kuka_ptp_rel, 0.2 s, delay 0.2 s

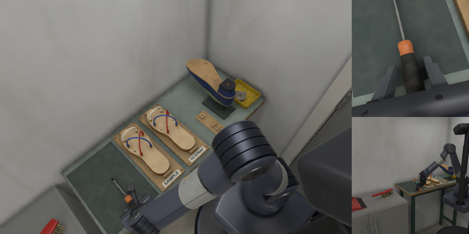R joints -65 32 100 -44 44 98, 345 359 24, 53 -1 -85, -3 -100 0, 46. Torso joints 427. Base. Camera 56 363 884, 43 -35 -83, -70 -71 -7

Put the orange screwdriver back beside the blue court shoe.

PTP_REL {A1 2.70, A2 0.40, A3 -2.36, A4 9.57, A5 1.95, A6 -9.66}
